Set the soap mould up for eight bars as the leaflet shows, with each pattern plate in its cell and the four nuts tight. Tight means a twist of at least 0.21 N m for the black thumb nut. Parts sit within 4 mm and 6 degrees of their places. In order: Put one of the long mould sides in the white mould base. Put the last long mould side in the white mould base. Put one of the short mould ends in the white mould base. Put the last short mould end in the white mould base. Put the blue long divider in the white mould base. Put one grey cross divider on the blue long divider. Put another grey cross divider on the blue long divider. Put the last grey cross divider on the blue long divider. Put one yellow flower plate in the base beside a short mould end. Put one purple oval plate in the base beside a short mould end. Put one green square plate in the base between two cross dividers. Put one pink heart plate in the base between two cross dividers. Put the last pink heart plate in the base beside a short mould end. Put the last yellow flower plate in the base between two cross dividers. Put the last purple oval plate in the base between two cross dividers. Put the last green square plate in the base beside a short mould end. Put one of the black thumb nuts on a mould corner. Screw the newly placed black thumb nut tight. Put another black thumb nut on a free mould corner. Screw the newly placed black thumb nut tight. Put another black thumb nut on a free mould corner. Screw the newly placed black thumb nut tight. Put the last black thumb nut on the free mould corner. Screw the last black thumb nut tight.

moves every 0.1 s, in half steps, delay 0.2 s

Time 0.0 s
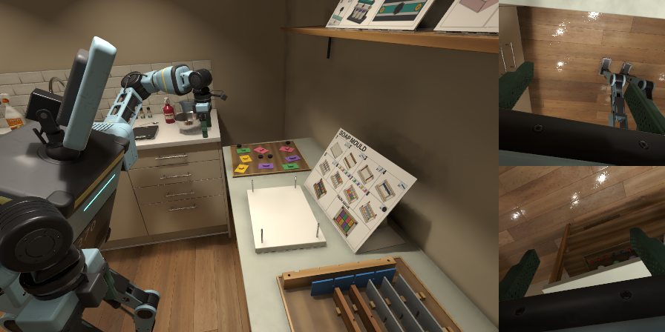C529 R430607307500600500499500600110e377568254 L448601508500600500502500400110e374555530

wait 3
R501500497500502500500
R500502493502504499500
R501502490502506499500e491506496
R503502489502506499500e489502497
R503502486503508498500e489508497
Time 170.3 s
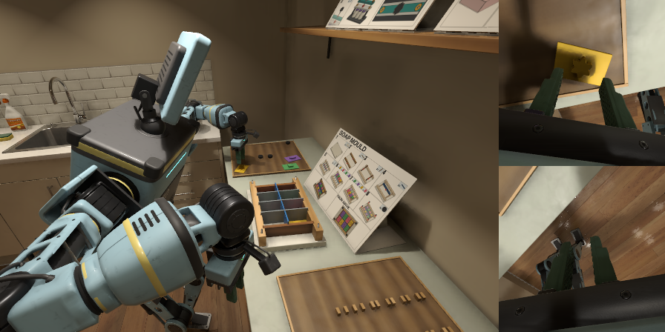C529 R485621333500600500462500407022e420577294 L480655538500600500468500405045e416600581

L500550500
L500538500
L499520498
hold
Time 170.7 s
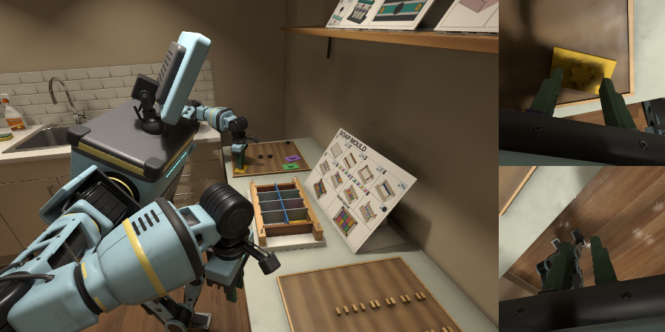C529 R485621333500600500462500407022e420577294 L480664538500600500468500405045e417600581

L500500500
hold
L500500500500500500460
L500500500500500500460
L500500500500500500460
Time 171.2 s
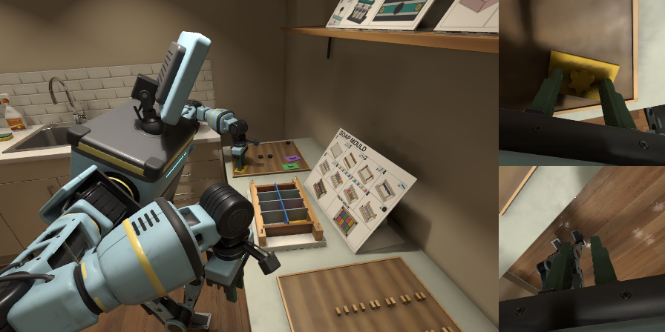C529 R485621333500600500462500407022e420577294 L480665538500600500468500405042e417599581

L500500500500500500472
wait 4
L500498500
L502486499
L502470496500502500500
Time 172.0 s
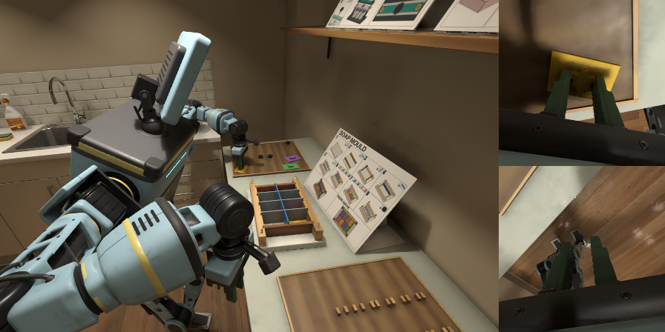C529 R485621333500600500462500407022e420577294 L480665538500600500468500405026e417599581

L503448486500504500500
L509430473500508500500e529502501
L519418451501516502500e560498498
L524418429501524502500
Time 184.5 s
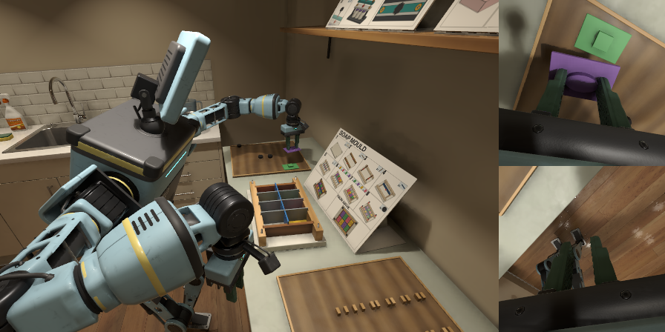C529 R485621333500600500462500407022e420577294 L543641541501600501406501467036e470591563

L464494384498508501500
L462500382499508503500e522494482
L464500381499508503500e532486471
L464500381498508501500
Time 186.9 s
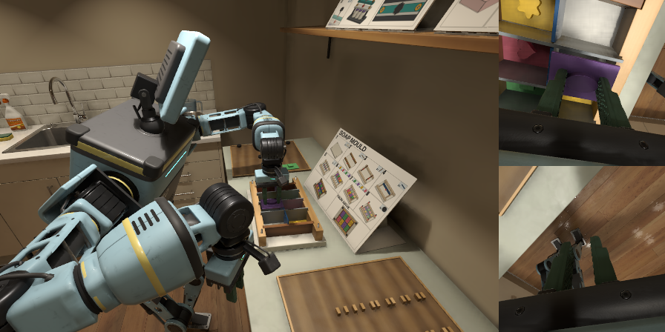C529 R485621333500600500462500407022e420577294 L513644437501600501401501490036e500588512

L500508500
L499506498
L499508498
L500510500
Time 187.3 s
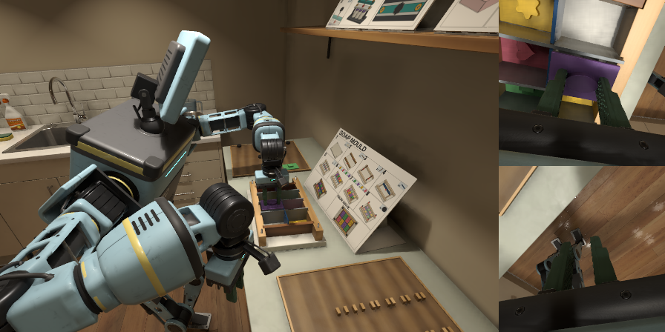C529 R485621333500600500462500407022e420577294 L513646437501600501400501490036e500588512

L500510500
L500510500
L500510500
L500510500
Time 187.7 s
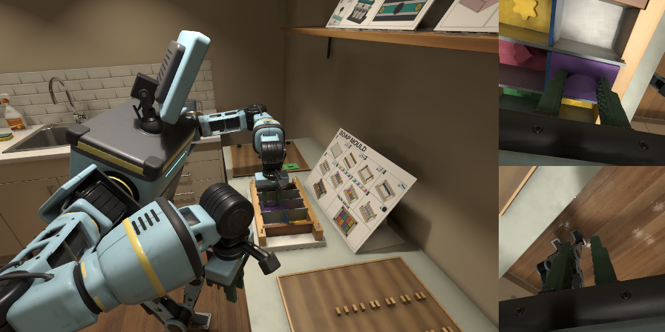C529 R485621333500600500462500407022e420577294 L513648437501600501400501490036e500590512

L500510500
L500510500
L500510500
L500512500
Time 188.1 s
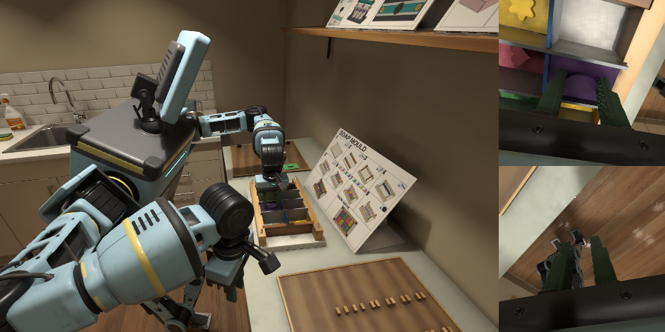C529 R485621333500600500462500407022e420577294 L513650437501600501400501490036e501591512

L500512500
L500510500
L500510500
L500510500
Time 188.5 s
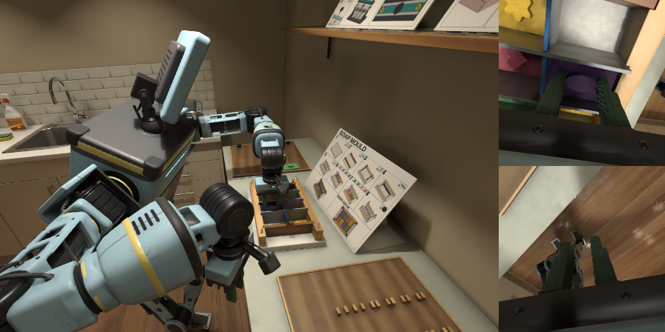C529 R485621333500600500462500407022e420577294 L513653437501600501400501490036e501592512

L500510500
L500510500
L500510500
L500510500
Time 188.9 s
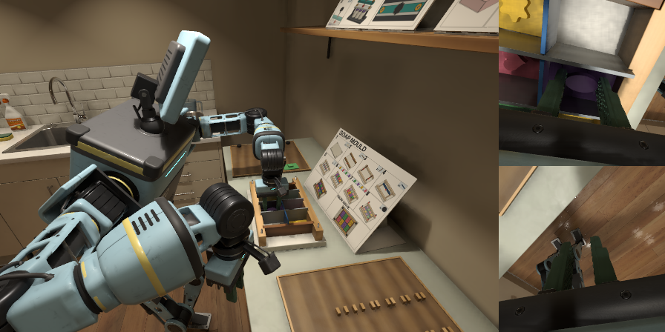C529 R485621333500600500462500407022e420577294 L513655437501600501400501490036e501594512

L500510500
L500512500
L500512500
L500510500
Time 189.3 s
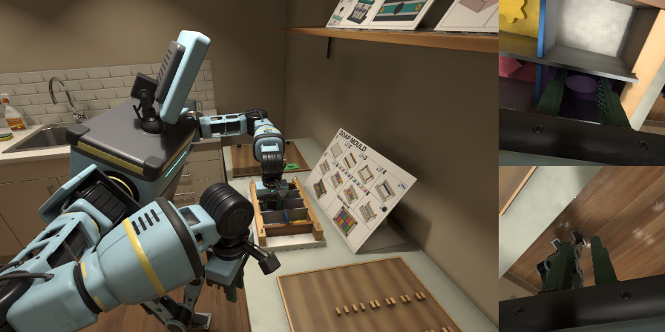C529 R485621333500600500462500407022e420577294 L513657437501600501400501490036e501595512

L500508500
L500510500
L500510500
L500510500
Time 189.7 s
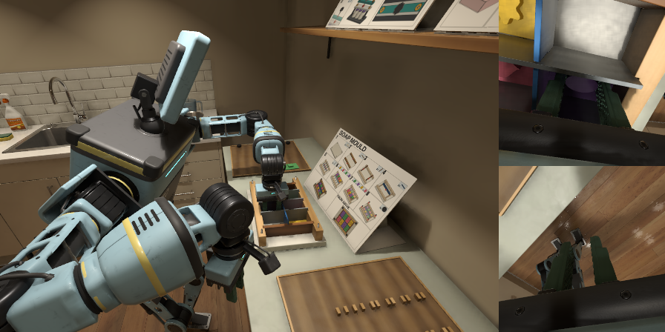C529 R485621333500600500462500407022e420577294 L513659437501600501400501490036e501596512

hold
hold
L499502498500500500514
L499502498500500500509
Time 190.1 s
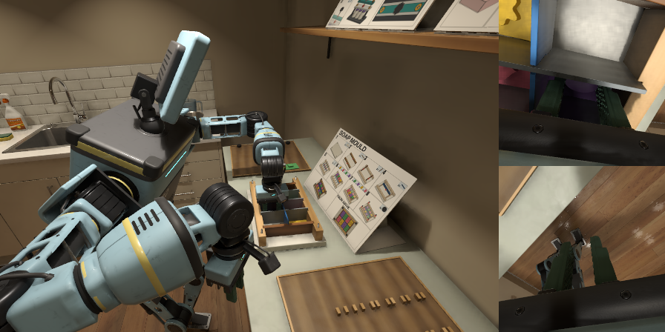C529 R485621333500600500462500407022e420577294 L513661437501600501400501490036e501597512

hold
hold
hold
hold
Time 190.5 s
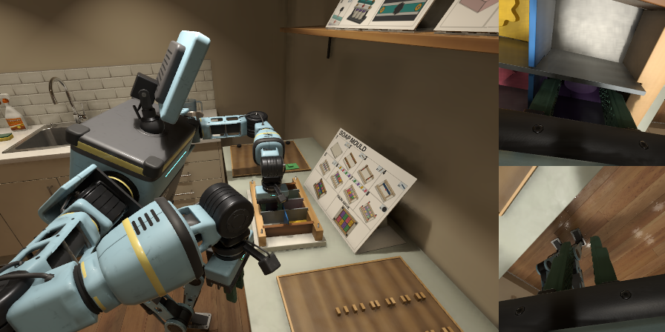C529 R485621333500600500462500407022e420577294 L513661436501600501400501491045e501597511

hold
L501498502
L501492502
L500472500e500478500
L500448500
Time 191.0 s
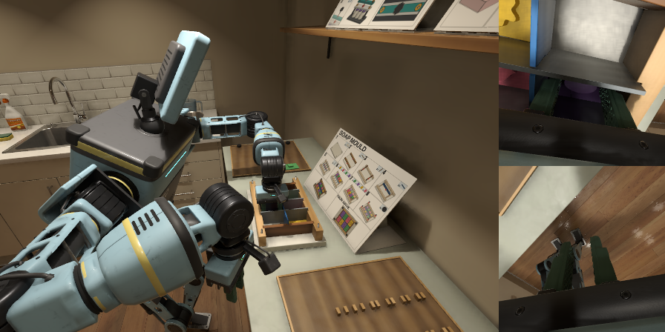C529 R485621333500600500462500407022e420577294 L513660437501600501400501490045e501597512

L501418502
L504402510
L515428547
L529464588500498500500e479482576
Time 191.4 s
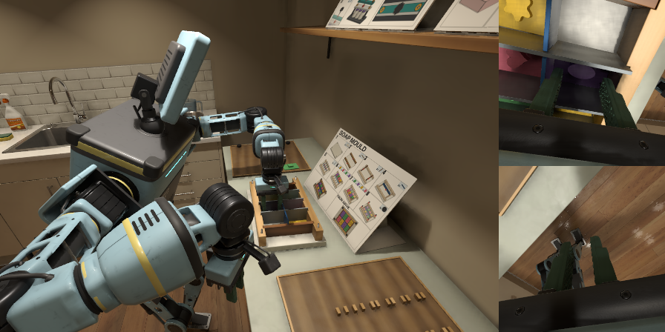C529 R485621333500600500462500407022e420577294 L513644437501600501400501490045e500588513

L535492610500496500500e471494593
L535502614e465504592
L535504614500498500500e460508588
L535506614500496500500e458510580
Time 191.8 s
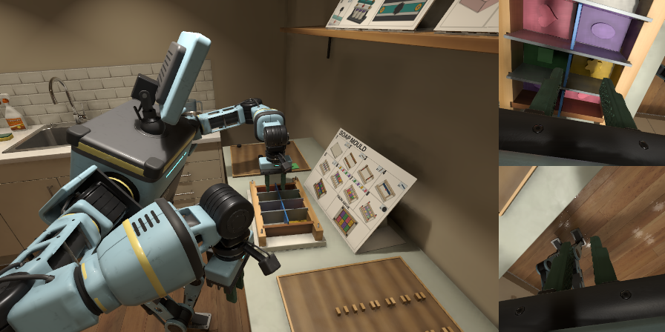C529 R485620333500600500462500407022e420577294 L520639459501600500401501489045e494586532

L535506614e455512575
L535506614502496499500e456512565
L536506616e454508559
L536506616501496502500e458506550
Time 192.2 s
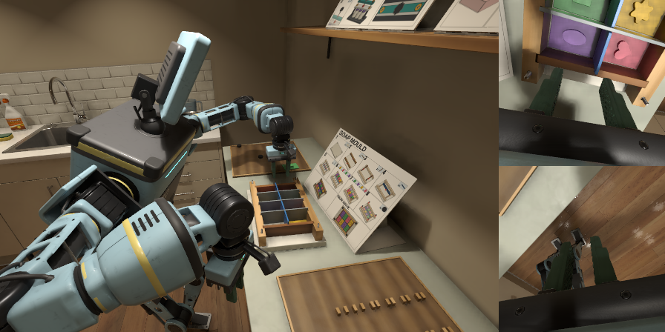C529 R485621333500600500462500407022e420577294 L526640482501600500401501487045e484589549

L537504613
L537506613500498500500
L537510613502496499500
L534522613
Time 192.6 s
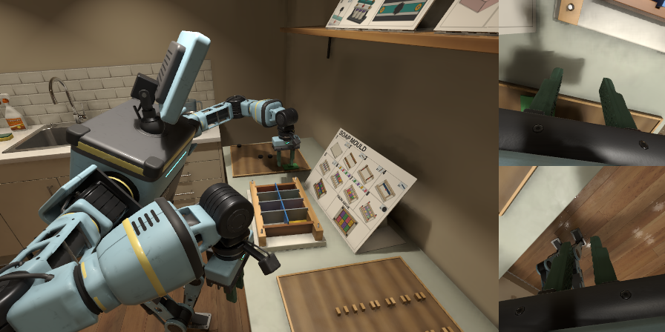C529 R485621333500600500462500407022e420577294 L534641507500600500401500484045e475591559

L533538602e480510517
L530550590502498499500e484508512
L520548567e496512505
L512538542
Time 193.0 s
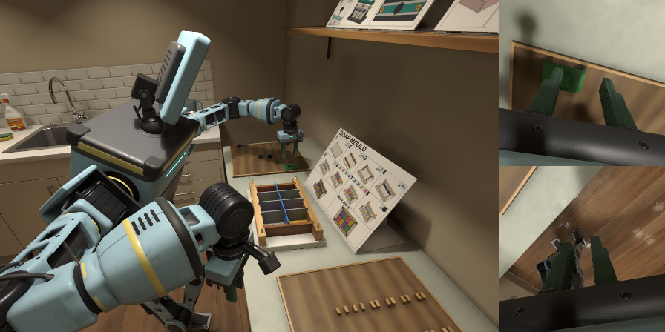C529 R485620333500600500462500407022e420577294 L541648531500600500402500483045e470593563

L507518519
hold
L502500499
hold
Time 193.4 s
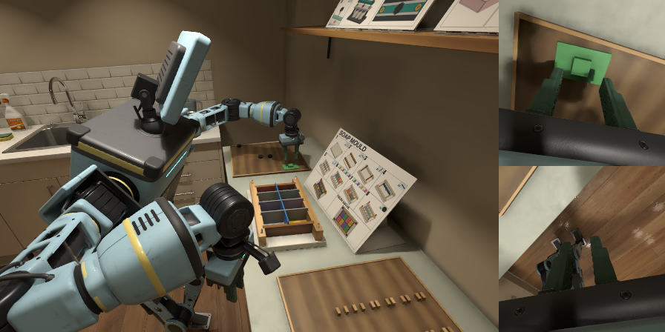C529 R485621333500600500462500407022e420577294 L543654539500600501402500482045e470595563

L500504500
L499516498
L499530498
L500536500
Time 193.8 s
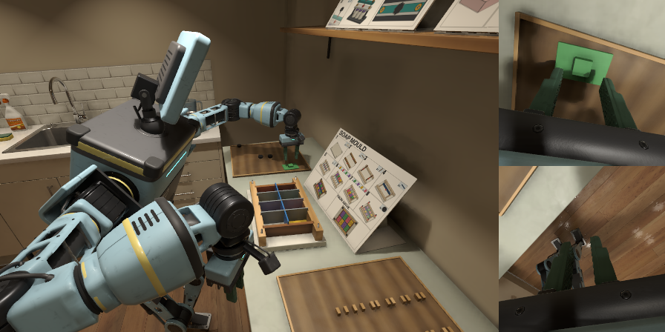C529 R485621333500600500462500407022e420577294 L543656539500600501402500482045e470596563

L500536500
L502530499
L500522500
L500512500
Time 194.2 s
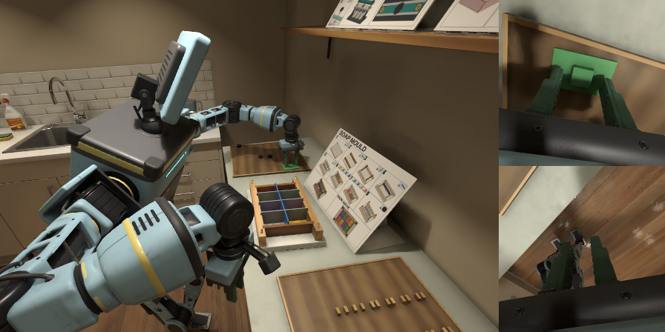C529 R485621333500600500462500407022e420577294 L543664539500600501402500482045e471598562

hold
hold
hold
L500500500500500500460
L500500500500500500460
